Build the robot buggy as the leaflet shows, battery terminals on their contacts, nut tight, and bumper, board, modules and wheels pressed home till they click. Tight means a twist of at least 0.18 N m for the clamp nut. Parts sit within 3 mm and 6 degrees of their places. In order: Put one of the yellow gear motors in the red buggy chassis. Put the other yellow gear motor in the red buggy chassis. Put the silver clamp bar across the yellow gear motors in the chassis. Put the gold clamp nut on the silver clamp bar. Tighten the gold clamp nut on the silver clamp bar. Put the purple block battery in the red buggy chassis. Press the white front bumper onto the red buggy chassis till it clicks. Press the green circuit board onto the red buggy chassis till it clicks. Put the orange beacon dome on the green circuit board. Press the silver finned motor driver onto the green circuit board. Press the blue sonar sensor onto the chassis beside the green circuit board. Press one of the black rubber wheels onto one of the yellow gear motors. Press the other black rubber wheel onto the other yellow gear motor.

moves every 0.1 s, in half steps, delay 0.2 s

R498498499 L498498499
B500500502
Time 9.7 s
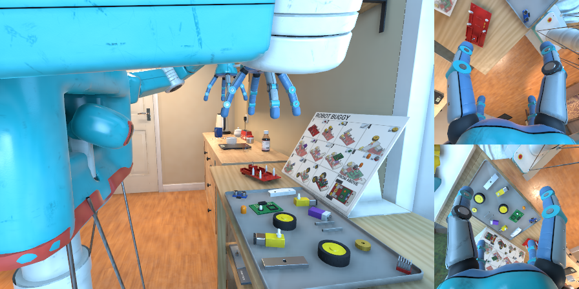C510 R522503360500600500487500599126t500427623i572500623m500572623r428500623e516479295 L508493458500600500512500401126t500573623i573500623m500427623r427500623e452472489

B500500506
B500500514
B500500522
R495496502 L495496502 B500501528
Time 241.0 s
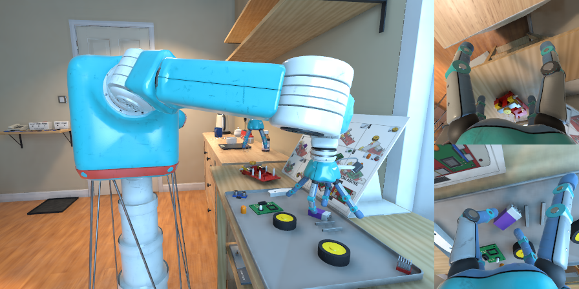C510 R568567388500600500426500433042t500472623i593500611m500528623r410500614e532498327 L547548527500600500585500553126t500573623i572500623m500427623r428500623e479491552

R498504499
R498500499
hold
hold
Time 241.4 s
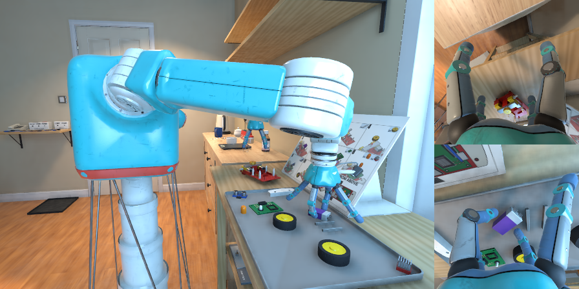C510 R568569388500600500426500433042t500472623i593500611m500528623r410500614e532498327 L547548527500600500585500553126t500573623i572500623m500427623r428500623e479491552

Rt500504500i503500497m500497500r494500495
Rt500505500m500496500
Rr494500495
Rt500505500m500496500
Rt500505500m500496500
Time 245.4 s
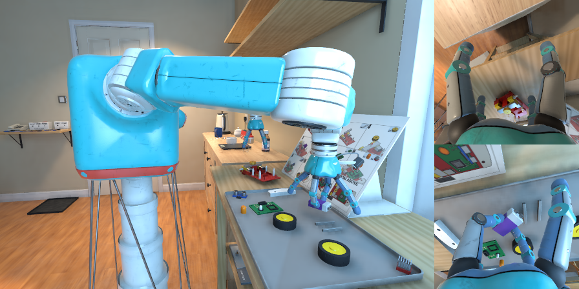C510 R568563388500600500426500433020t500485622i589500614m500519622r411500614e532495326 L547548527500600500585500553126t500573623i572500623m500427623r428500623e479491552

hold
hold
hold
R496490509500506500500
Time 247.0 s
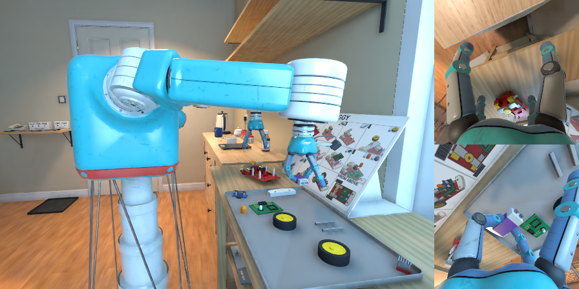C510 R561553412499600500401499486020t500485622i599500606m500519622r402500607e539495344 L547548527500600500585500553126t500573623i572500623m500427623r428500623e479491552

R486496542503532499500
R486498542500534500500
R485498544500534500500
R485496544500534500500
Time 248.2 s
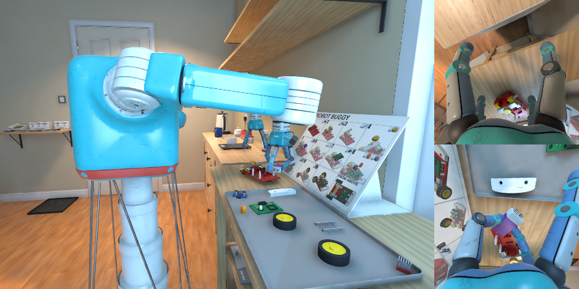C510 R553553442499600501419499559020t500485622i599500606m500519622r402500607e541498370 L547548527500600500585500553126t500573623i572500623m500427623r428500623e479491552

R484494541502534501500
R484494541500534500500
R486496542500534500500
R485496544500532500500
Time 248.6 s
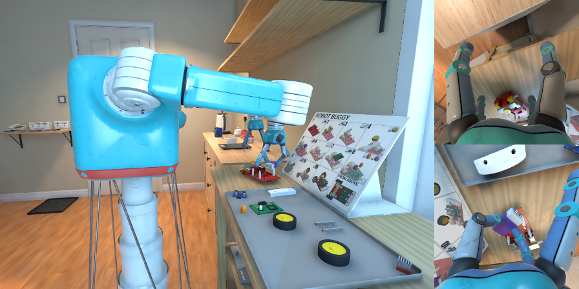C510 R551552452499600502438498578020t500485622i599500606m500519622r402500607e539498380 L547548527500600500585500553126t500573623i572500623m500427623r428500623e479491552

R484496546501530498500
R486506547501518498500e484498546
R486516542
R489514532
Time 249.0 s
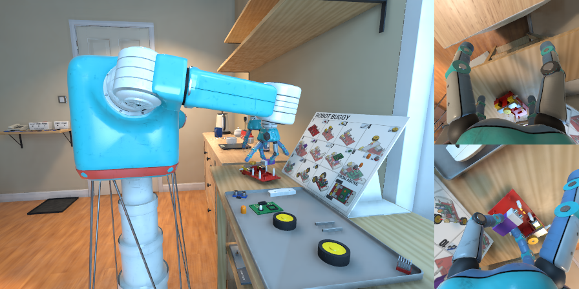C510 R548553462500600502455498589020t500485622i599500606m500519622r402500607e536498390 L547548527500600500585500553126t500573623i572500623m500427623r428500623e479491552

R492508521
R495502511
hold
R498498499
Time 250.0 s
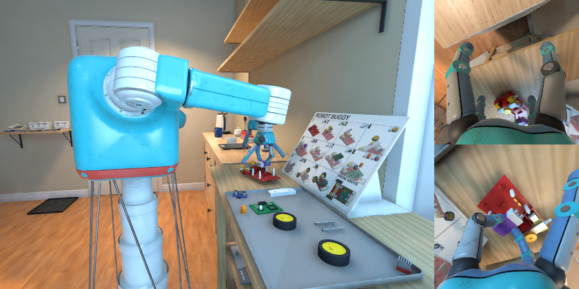C510 R547556467500600502455498589020t500485622i599500606m500519622r402500607e534499395 L547548527500600500585500553126t500573623i572500623m500427623r428500623e479491552

R498510499
R498512499500500500500
R498512499
R500512500
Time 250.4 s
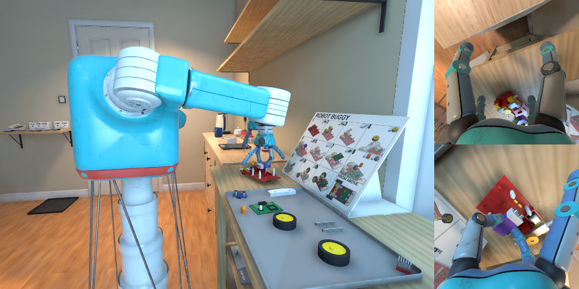C510 R547559467500600502455498589020t500485622i599500606m500519622r402500607e533501395 L547548527500600500585500553126t500573623i572500623m500427623r428500623e479491552

R500510500
R498506499
R497502501
hold
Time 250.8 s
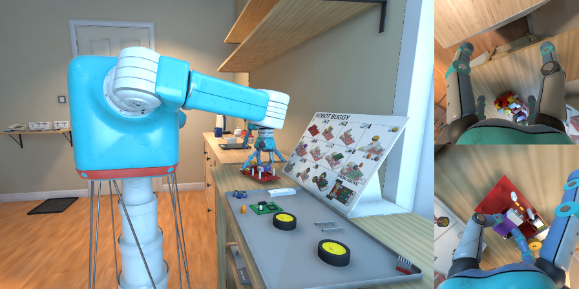C510 R547562467500600502455498589020t500485622i599500606m500519622r402500607e533502396 L547548527500600500585500553126t500573623i572500623m500427623r428500623e479491552

hold
hold
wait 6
R498498499
R498500499
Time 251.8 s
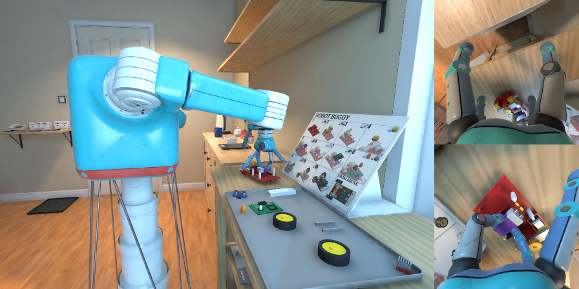C510 R547562468500600502455498589020t500485622i599500606m500519622r402500607e533502396 L547548527500600500585500553126t500573623i572500623m500427623r428500623e479491552

R498502499
R498502499
R499504497
R499504497
R498504499
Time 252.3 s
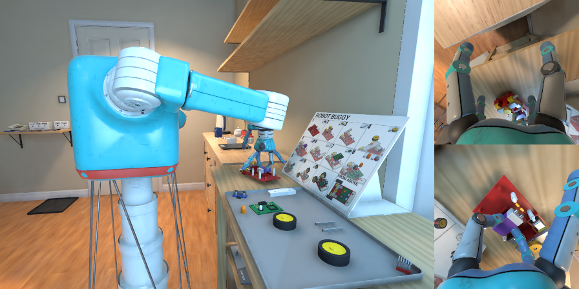C510 R547563468500600502455498589020t500485622i599500606m500519622r402500607e533503396 L547548527500600500585500553126t500573623i572500623m500427623r428500623e479491552

R498502499
R498502499
R498502499
R498502499
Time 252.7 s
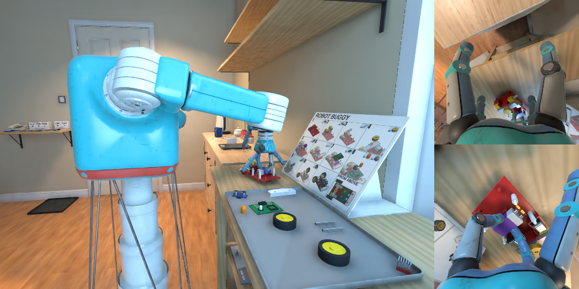C510 R547564467500600502455498589020t500485622i599500606m500519622r402500607e533504396 L547548527500600500585500553126t500573623i572500623m500427623r428500623e479491552

hold
hold
hold
hold
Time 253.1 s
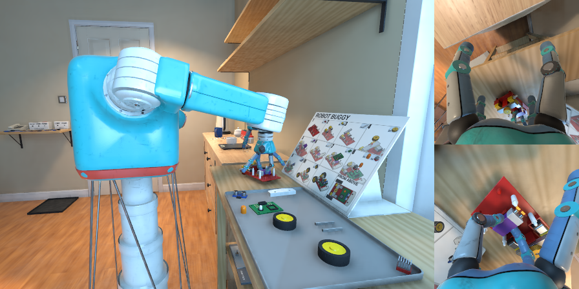C510 R547565467500600502455498589020t500485622i599500606m500519622r402500607e532504396 L547548527500600500585500553126t500573623i572500623m500427623r428500623e479491552

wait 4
R499498497
hold
hold
hold
Rt500495499m500496497
Rt500490498m500506499
Rt500491497
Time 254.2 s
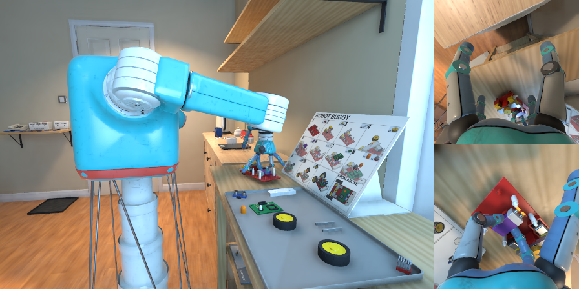C510 R547565467500600502455498589021t500485622i599500606m500518622r402500607e532504395 L547548527500600500585500553126t500573623i572500623m500427623r428500623e479491552

Rt500491496m500507499
Rt500496501m500507501
Rt500499503m500503502
Rt500502504m500501502
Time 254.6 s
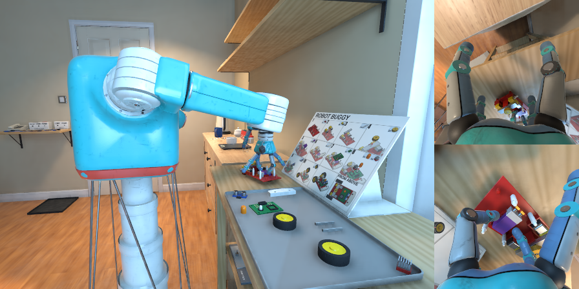C510 R547565467500600502455498589038t500474618i599500606m500524620r402500607e532504395 L547548527500600500585500553126t500573623i572500623m500427623r428500623e479491552

Rt500502503m500499502
hold
hold
Rm500499500
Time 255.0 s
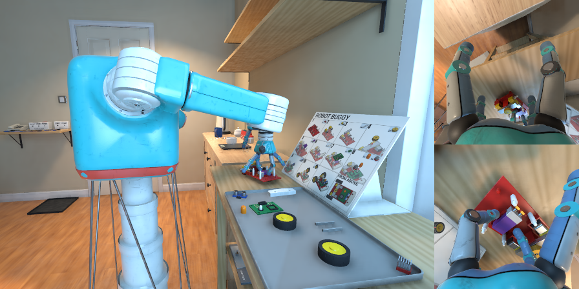C510 R547565467500600502455498589037t500475623i599500606m500525623r402500607e532504395 L547548527500600500585500553126t500573623i572500623m500427623r428500623e479491552

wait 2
R498492499
R498484499
R500480500
R500482500
R498488499
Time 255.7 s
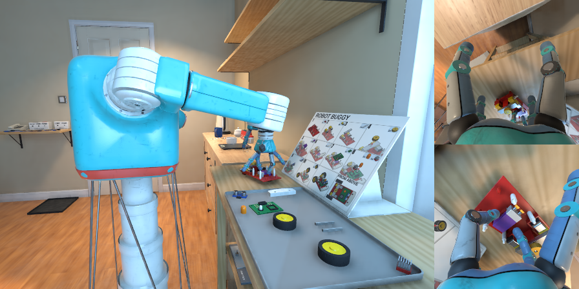C510 R547563467500600502455498589036t500475623i599500606m500525623r402500607e533503395 L547548527500600500585500553126t500573623i572500623m500427623r428500623e479491552

hold
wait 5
Rt500509502m500493501
hold
Rt500510502m500493501
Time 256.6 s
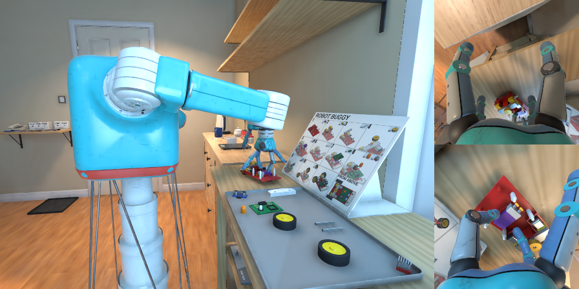C510 R547562467500600502455498589036t500475623i599500606m500525623r402500607e533503395 L547548527500600500585500553126t500573623i572500623m500427623r428500623e479491552

Rt500512498m500493500
Rm500493500
Rt500507498m500493500
Rm500492499
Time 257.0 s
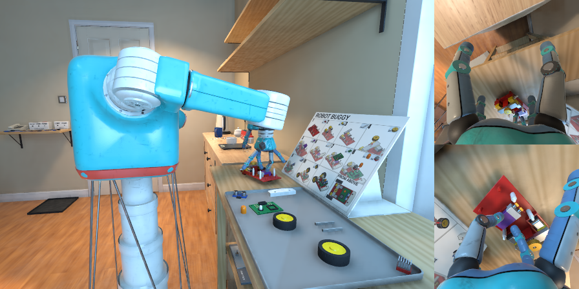C510 R547562467500600502455498589015t500489625i599500606m500517624r402500607e533503395 L547548527500600500585500553126t500573623i572500623m500427623r428500623e479491552

Rm500492499
hold
hold
hold
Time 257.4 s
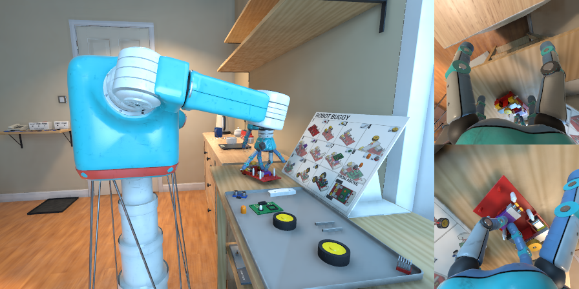C510 R547562467500600502455498589002t500493623i599500606m500509624r402500607e533503395 L547548527500600500585500553126t500573623i572500623m500427623r428500623e479491552

hold
R499498502
R499500502
R497500501498500499500
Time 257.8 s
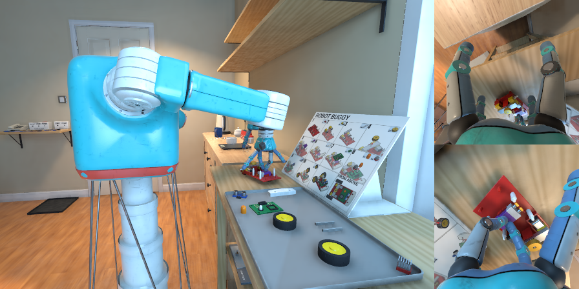C510 R547562467500600502455498589000t500493623i599500606m500507624r402500607e533503395 L547548527500600500585500553126t500573623i572500623m500427623r428500623e479491552

R497500501497500501500
R496500503
R497502501498498499500
R498502499
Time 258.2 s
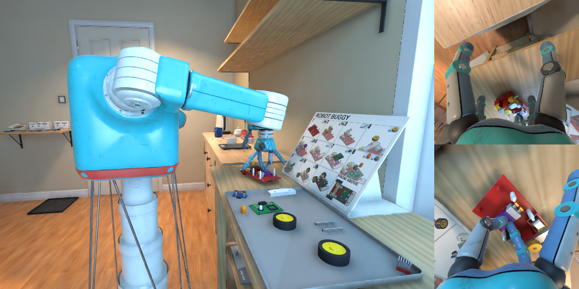C510 R547563468499600501455499589000t500493623i599500606m500507624r402500607e532503397 L547548527500600500585500553126t500573623i572500623m500427623r428500623e479491552

R498502499
R498504499m500501499
R498506499
Rm500502499
R498506499m500502500
Rt500498502m500501501
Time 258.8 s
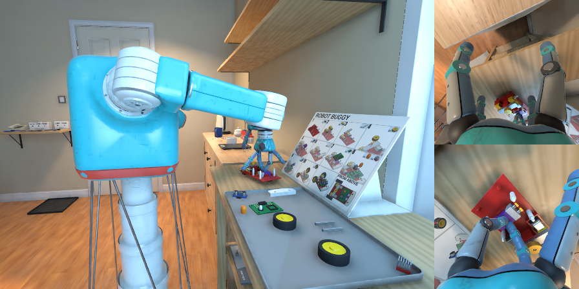C510 R547563468500600500455500589000t500494622i599500606m500507622r402500607e532503397 L547548527500600500585500553126t500573623i572500623m500427623r428500623e479491552

Rt500496502m500499501
Rt500495503m500498501
Rt500494503m500496500
Rt500494503
Rt500494503m500498501
Rt500494503
Rm500501500
hold
R497508496
Rt500501499m500502500
R497508496
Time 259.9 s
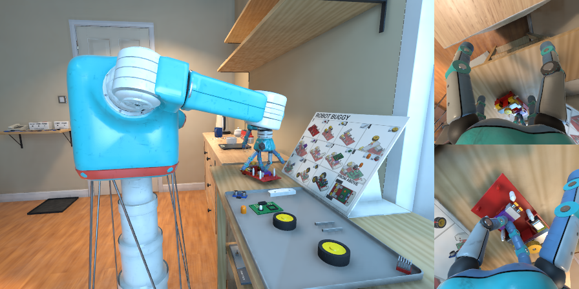C510 R547563468500600500454500589000t500493624i599500606m500506623r402500607e532503397 L547549527500600500585500553126t500573623i572500623m500427623r428500623e479491552

Rt500501499
Rm500502500
Rt500499500m500503501
Rt500499501m500504501
Rt500498502m500504502
Rt500497503m500505503
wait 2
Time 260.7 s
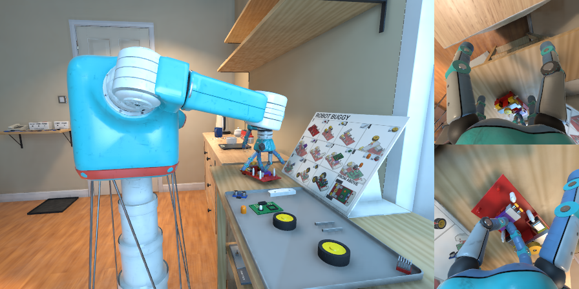C510 R547563468500600500454500589000t500495623i599500606m500507623r402500607e532503397 L547549527500600500585500553126t500573623i572500623m500427623r428500623e479491552

R498502499
R498498499
R498490499
R498482499t500498500m500498500
R498476499
R499474497t500501499
R499472497m500499499
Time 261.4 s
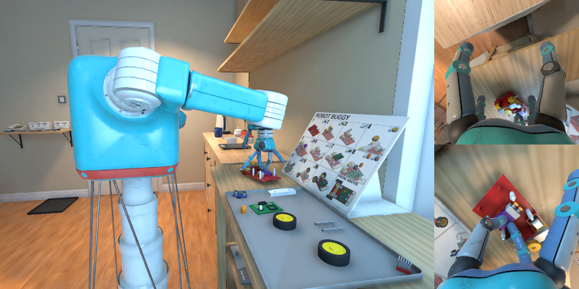C510 R547561468500600500454500589004t500492624i599500606m500509624r402500607e533502397 L547548527500600500585500553126t500573623i572500623m500427623r428500623e479491552

R498472499
R497476501
R499480502
R500484500
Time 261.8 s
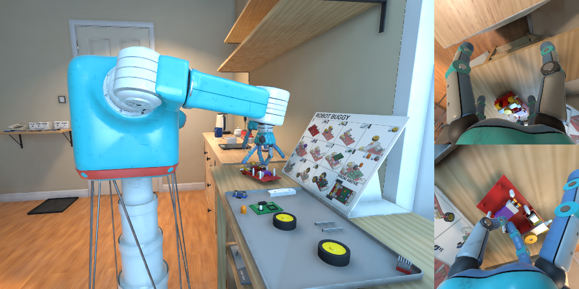C510 R547555467500600500455500589000t500493624i599500606m500507623r402500607e533499396 L547548527500600500585500553126t500573623i572500623m500427623r428500623e479491552

R498488499e502488501
hold
hold
hold
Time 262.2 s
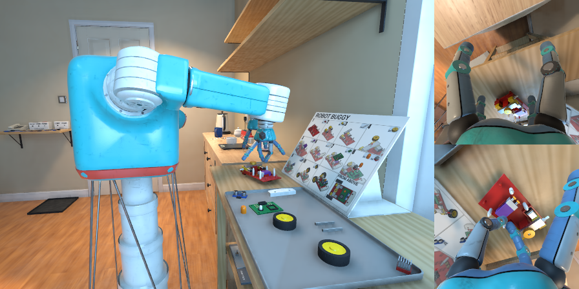C510 R547553468500600500454500589001t500493624i599500606m500507623r402500607e534497396 L547548527500600500585500553126t500573623i572500623m500427623r428500623e479491552

hold
hold
R498496499
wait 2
Ri499500501r500500501
Ri498500502r501500501
Rt500492500m500508500
Rt500485500m500517500
Rt500477501m500521501
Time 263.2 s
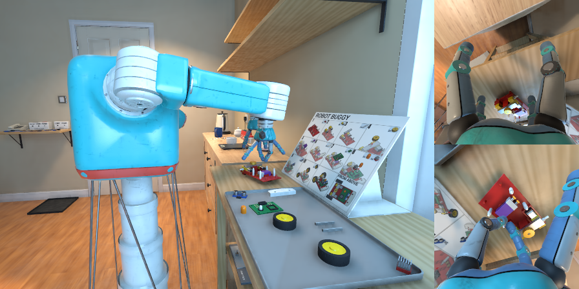C510 R547553468500600500455500589003t500492624i597500607m500508623r403500608e534497396 L547548527500600500585500553126t500573623i572500623m500427623r428500623e479491552

Rt500473500m500528501
Rt500473499m500529500
Rt500471499m500532500
Rt500471499m500531499
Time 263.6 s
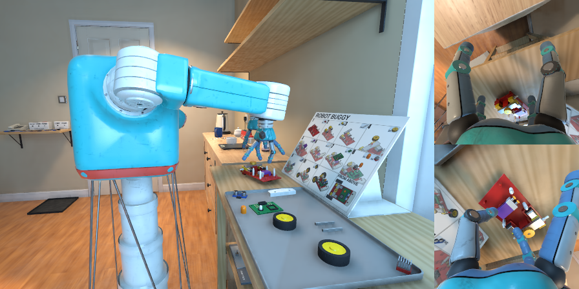C510 R547553468500600500455500589058t500463624i597500608m500534624r404500608e534497396 L547548527500600500585500553126t500573623i572500623m500427623r428500623e479491552

Rt500479501m500518501
R499498493500496500500t500501500m500501499
R500498487500490500500t500502499m500500499
R502496479500482500500
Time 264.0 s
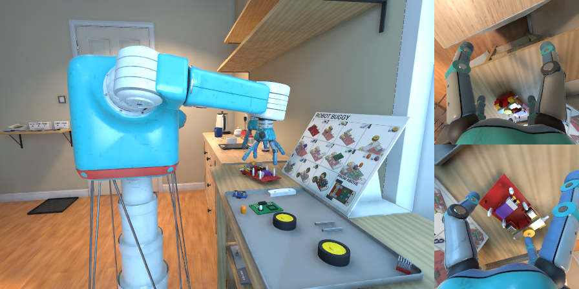C510 R547553467500600500453500589111t500436624i597500608m500560624r404500608e534497396 L547548527500600500585500553126t500573623i572500623m500427623r428500623e479491552

R502494474500476500500t500498499
R502496468500470500500
R504498464500466500500
R504498464500466500500
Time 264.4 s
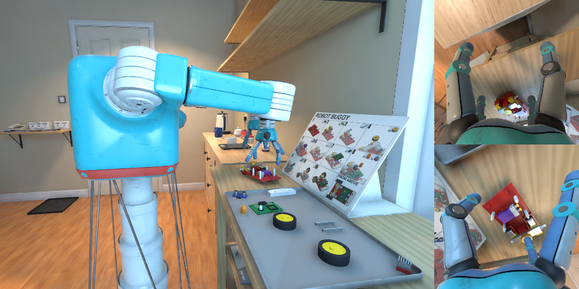C510 R548552462500600500439500579106t500440623i597500608m500559623r404500608e536497390 L547548527500600500585500553126t500573623i572500623m500427623r428500623e479491552

R502498463500466500500
R502496463500466500500
R504496464499466502500
R504496464499466502500
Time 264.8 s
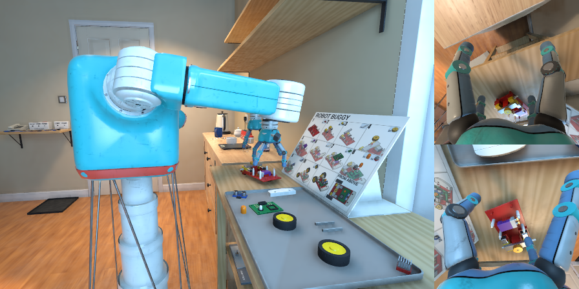C510 R549553454500600500420500560107t500440623i597500608m500560623r404500608e539497382 L547548527500600500585500553126t500573623i572500623m500427623r428500623e479491552

R504498464500466500500
R507498463501466498500
R505496462498466499500
R503500462498466499500
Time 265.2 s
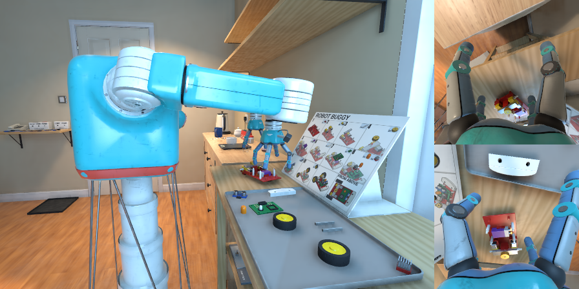C510 R550553446500600500407500537107t500440623i597500608m500560623r404500608e540497374 L547548527500600500585500553126t500573623i572500623m500427623r428500623e479491552

R502508463500466500500
R505514462500466500500
R507516463500466500500
R508518466500466500500
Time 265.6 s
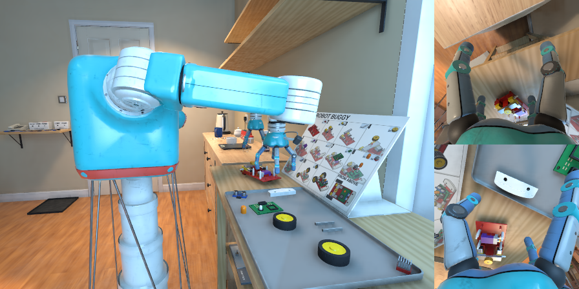C510 R551554437500600499401500511107t500440623i597500608m500560623r404500608e541498366 L547548527500600500585500553126t500573623i572500623m500427623r428500623e479491552

R506518465500466500500e501500467
R505516467500470500500
R505512471500476500500
R503508479500482500500
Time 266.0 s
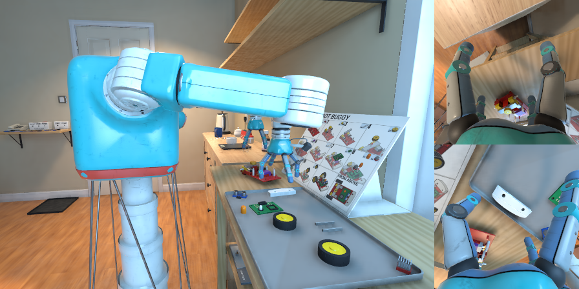C510 R553559430500600499401500486107t500440623i597500608m500560623r404500608e541498359 L547549527500600500585500553126t500573623i572500623m500427623r428500623e479491552

R503504486500488500500
R499502493500494500500
R497500496500498500500
hold
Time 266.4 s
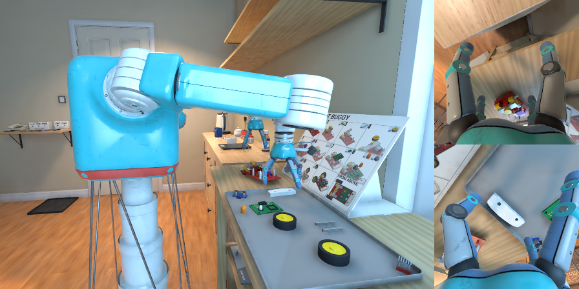C510 R553561427500600500403500476107t500440623i597500608m500560623r404500608e541499356 L547548527500600500585500553126t500573623i572500623m500427623r428500623e479491552

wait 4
R499500502
R499504502
R498510499
R496512498
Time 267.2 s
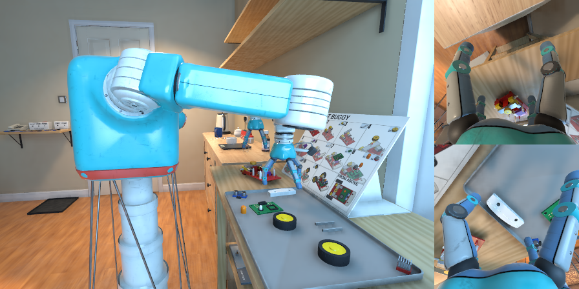C510 R553561427500600500403500476107t500440623i597500608m500560623r404500608e540499356 L547548527500600500585500553126t500573623i572500623m500427623r428500623e479491552

R498516499
R500518500
R499518502
R497516501
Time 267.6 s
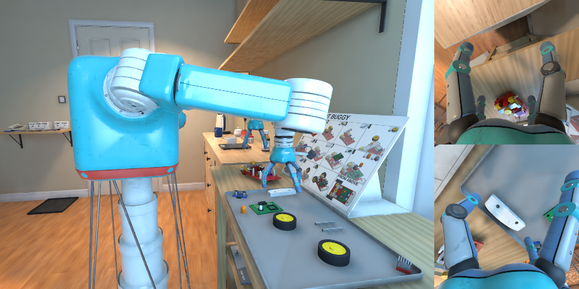C510 R553565427500600499403500476107t500440623i597500608m500560623r404500608e540501356 L547548527500600500585500553126t500573623i572500623m500427623r428500623e479491552

R498514499
R500512500
R500508500
hold
